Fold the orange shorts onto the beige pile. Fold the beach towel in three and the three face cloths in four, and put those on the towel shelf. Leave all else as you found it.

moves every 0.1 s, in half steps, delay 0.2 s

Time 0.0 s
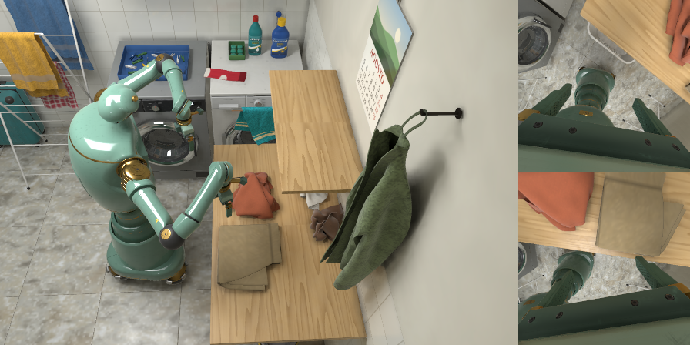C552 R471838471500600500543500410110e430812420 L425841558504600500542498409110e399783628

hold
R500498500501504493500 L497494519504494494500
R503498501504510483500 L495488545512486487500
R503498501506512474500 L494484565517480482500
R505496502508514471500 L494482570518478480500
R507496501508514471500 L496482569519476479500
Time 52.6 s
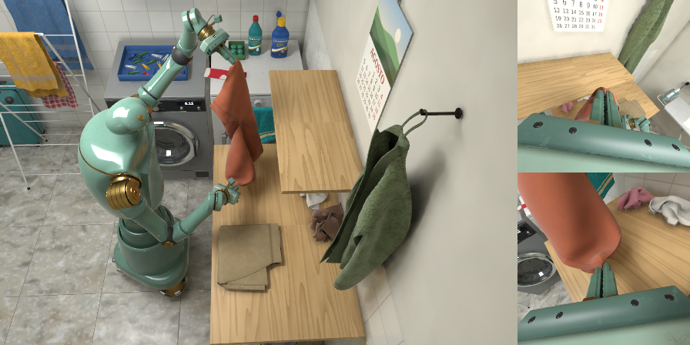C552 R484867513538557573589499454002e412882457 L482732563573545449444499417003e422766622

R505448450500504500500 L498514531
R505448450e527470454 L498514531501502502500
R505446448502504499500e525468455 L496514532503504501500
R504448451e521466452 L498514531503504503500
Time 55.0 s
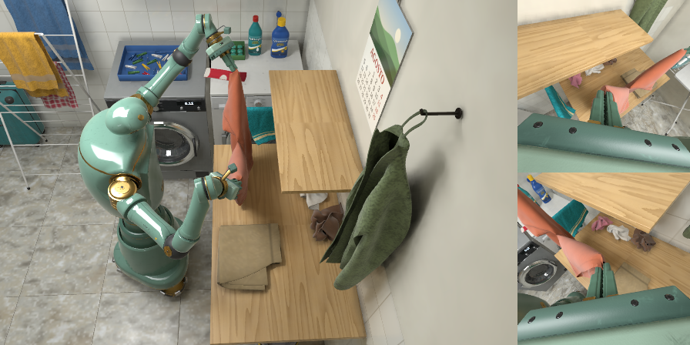C552 R488784462545568559580500440002e435807412 L480762588556565448433499425003e418783641

R499432472496506502500e483422507 L499524509504502505500
R499456481e485448500 L499514507
R499482492500502500500 L497504503501500502500
R499498498
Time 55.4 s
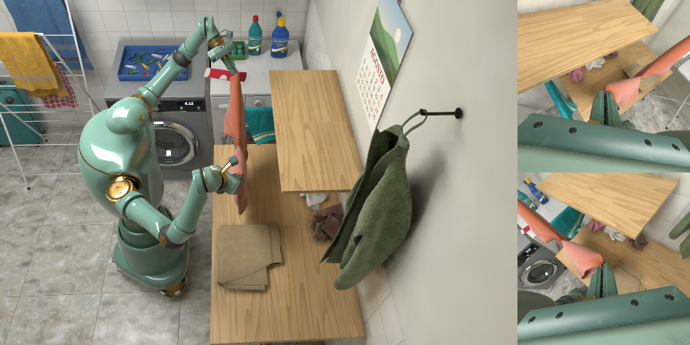C552 R489771456544570556578500438002e433794413 L480768590554568450432499426003e418785642

hold
hold
hold
hold
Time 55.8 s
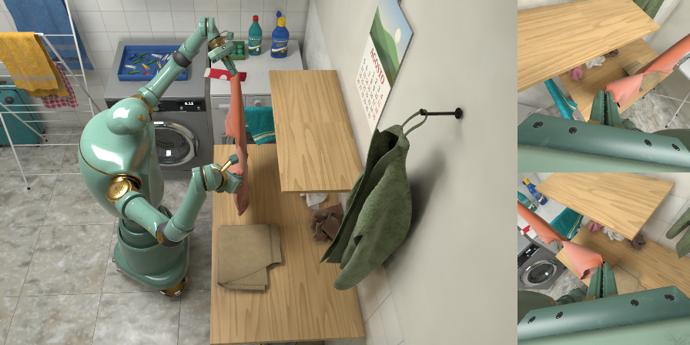C552 R489769455545570555578500437002e432792412 L480768591553569450432498426003e418786642

hold
hold
hold
hold
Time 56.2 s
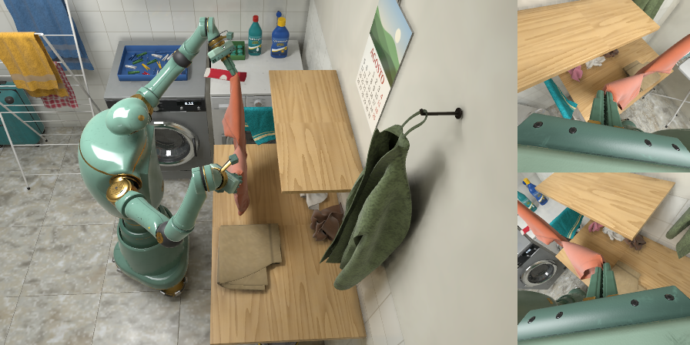C552 R489769455545570555578500437002e432792412 L480768591553568450432498426003e418786642

hold
hold
hold
hold
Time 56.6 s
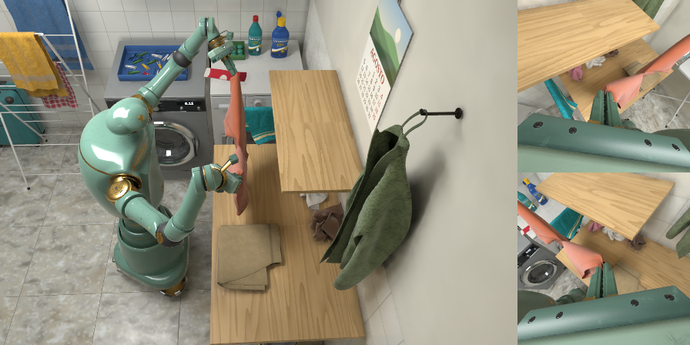C552 R489769455545570555578500437002e432792412 L480768591553568450432498426003e418786642

hold
hold
hold
hold
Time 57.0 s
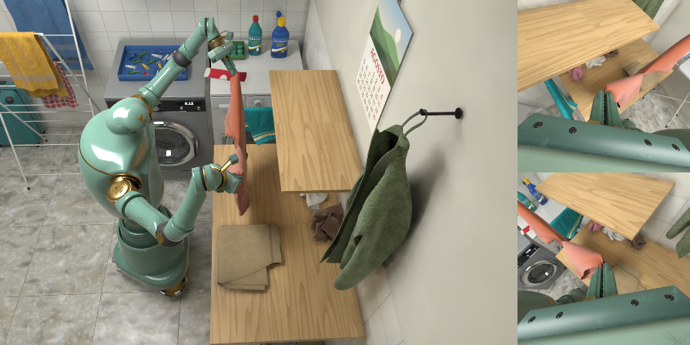C552 R489769455545570555578500437002e432792412 L480768591553568450432498426003e418786642

hold
hold
hold
hold
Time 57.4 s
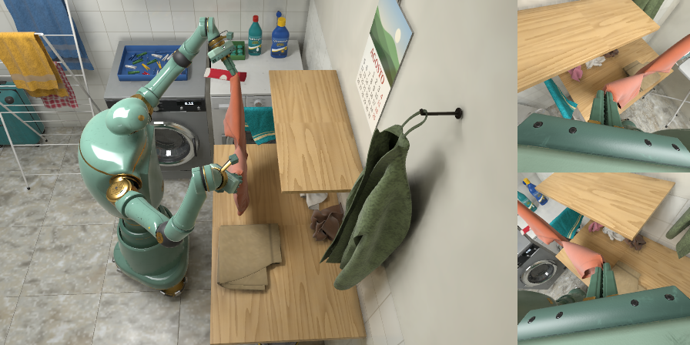C552 R489769455545570555578500437002e432792412 L480768591553568450432498426003e418786642

hold
hold
hold
hold
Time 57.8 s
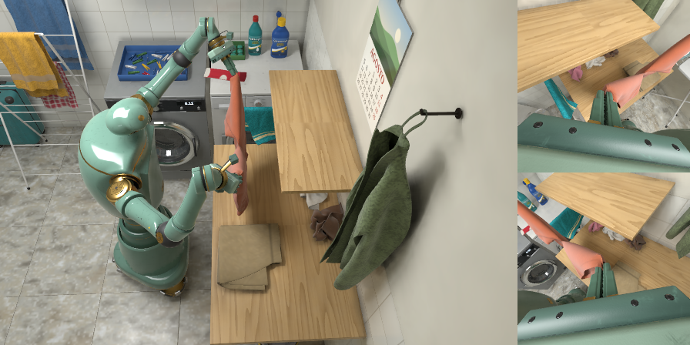C552 R489769455545570555578500437002e432792412 L480768591553568450432498426003e418786642

hold
hold
hold
hold
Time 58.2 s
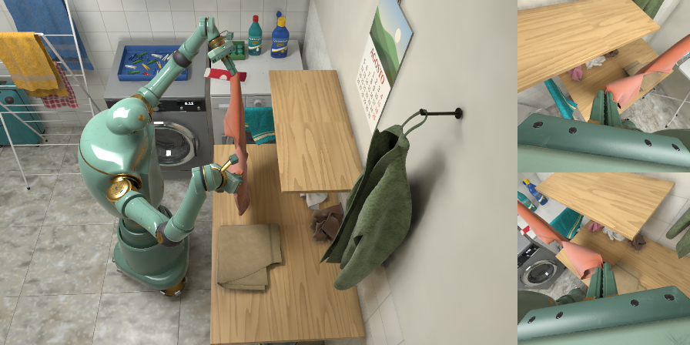C552 R489769455545570555578500437002e432792412 L480768591553568450432498426003e418786642

hold
hold
hold
hold
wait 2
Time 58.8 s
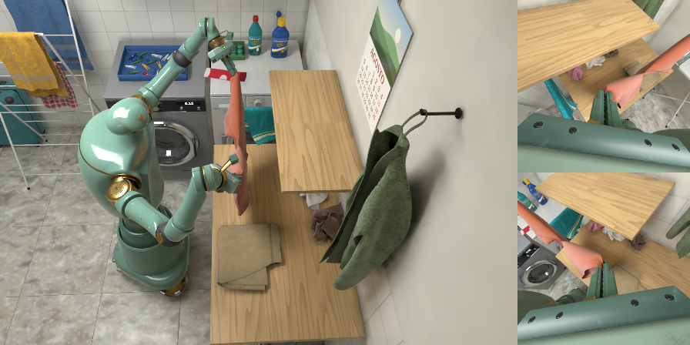C552 R489769455545570555578500437002e432792412 L480768591553568450432498426003e418786642

hold
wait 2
B498496500
B493490500
B488484500
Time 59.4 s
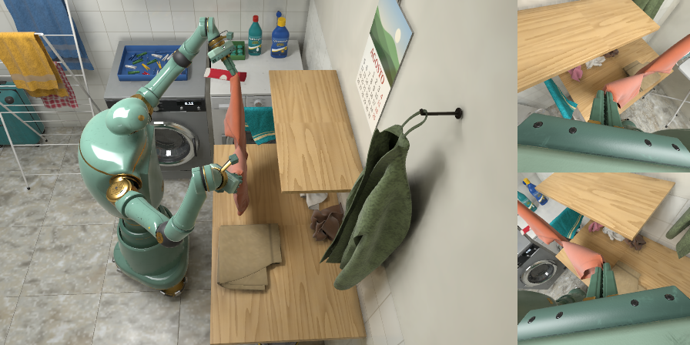C552 R489769455545570555578500437002e432792412 L480768591553568450432498426003e418786642

L493494494 B483478500
B479472500
B476467500
B474464501
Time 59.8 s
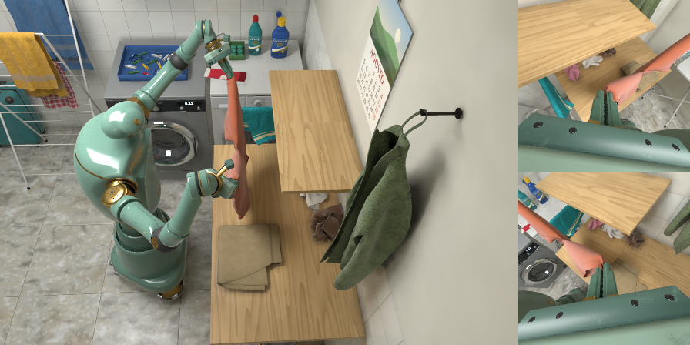C552 R485769449545570555578500437002e428792406 L476768584553568450432498426003e413786636

B472462501
B470460500
B470460500
B472461500
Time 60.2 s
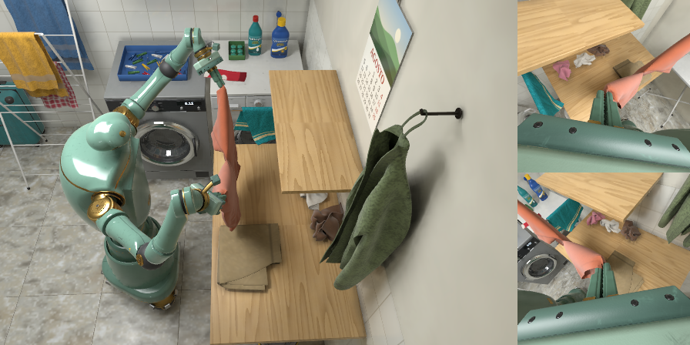C552 R475769434545570555578500437002e418792391 L466768569553568450432498426003e403786620

B473463501
B476468501
B480472500
B484478500
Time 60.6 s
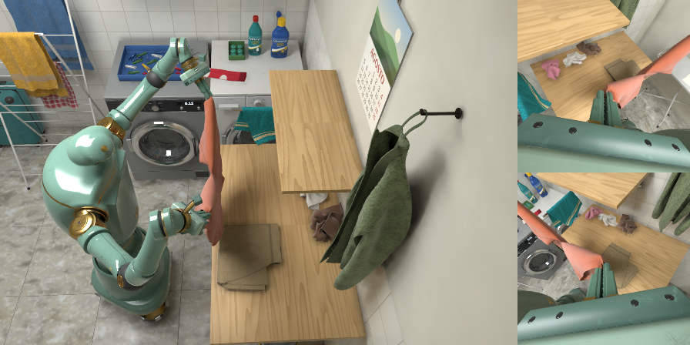C552 R464769416545570555578500437002e407792374 L454768551553569450433498426003e392785603

B488485500
B493491500
hold
hold
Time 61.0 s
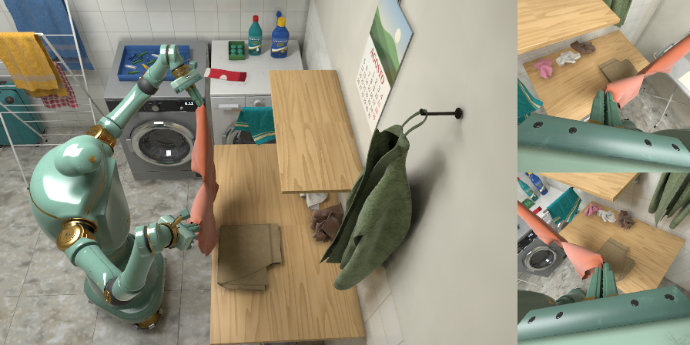C552 R457769406545570556578500437002e401792364 L448768541553569450433498426003e385786593

hold
hold
hold
hold
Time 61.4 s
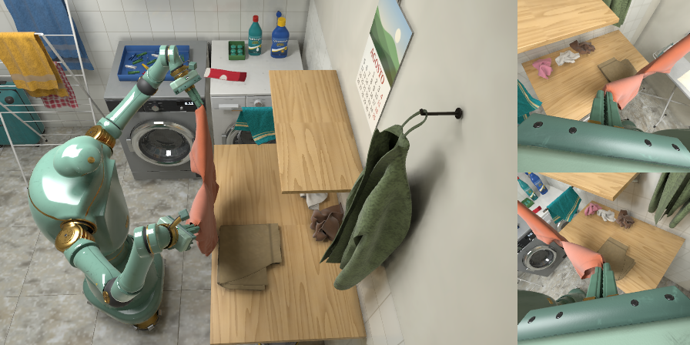C552 R457769406544570555578500437002e400792363 L447768541553568450433498426003e385786592

R500502500 L498500501
R501512502e492504492 L501510502e501508502
R502524499e488512486 L503524501e502522506
R502536499e489524483 L502536499e505534507
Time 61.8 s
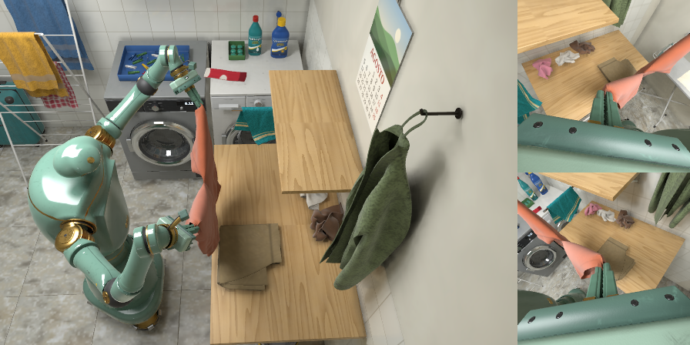C552 R457769406545570555578500437002e400792363 L447768541553568450433498426003e385786592

R502546499e493536483 L502546499501500502500e506542508
R502552499e496542484 L501550502e504546509
R500546500e499540487 L500546500e504546509
R497546499501500502500e503542490 L498546501e506548508
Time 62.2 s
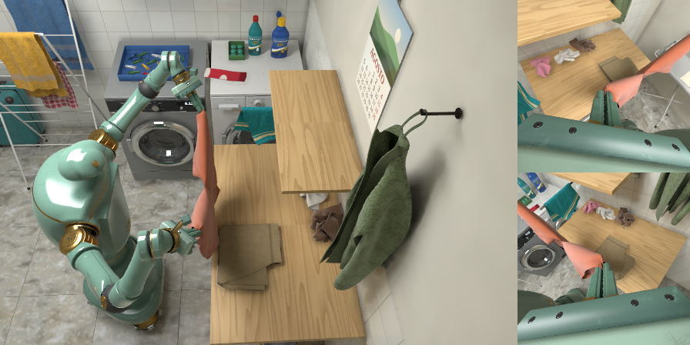C552 R457777406545570555578500437002e398798359 L448776541553569450433498426003e385793594

R497542499e503542492 L498542501e508546508
R499544498e503542492 L500544500e508546508
R499542498e505542491 L498542501e508546508
R498540501e506542493 L498540501e509544507
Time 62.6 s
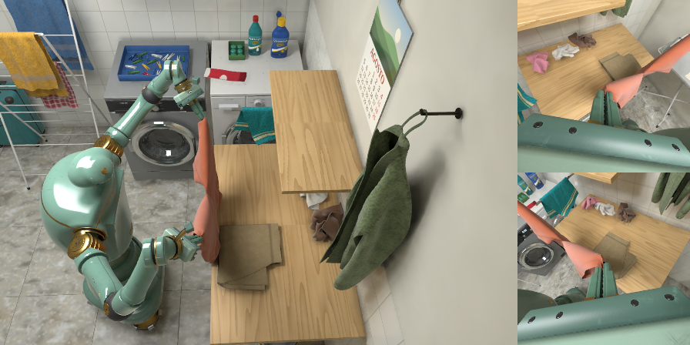C552 R458788406544571555578500437002e398807357 L448787541552569450433498426003e387802596

R496536502e506540493 L497536499e507540506
R496540500e505542491 L497540499e508544508
R497536499e503538492 L496536502e508540508
R497530499e502532495 L496530502e505534507
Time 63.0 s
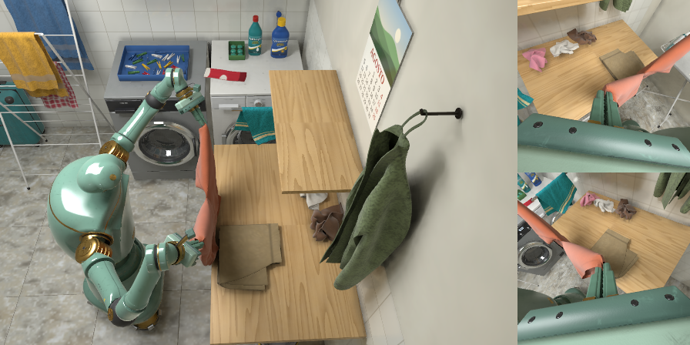C552 R458797406544571555578500437002e399816355 L448796541552569450433498426003e388812597

R496530500e505534496 L494530500e507534506
R493528499499500498500e505534496 L496528500e507534506
R493516499e504524498 L496516500499500498500e505526502
L491502499
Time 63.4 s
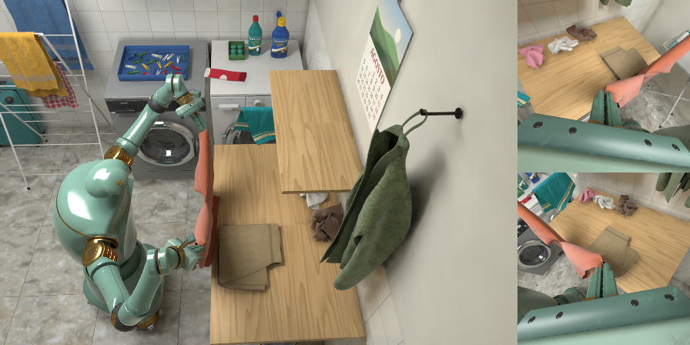C552 R457804406544571555578500437002e400824353 L448803541552569450433498426003e390820599

R496496500
hold
hold
R500502500
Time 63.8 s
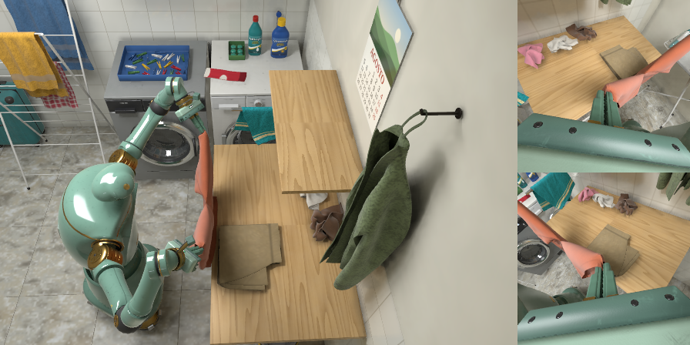C552 R457806406544571555578500438002e401827353 L447805541553569450433498426003e391823599

hold
hold
hold
hold
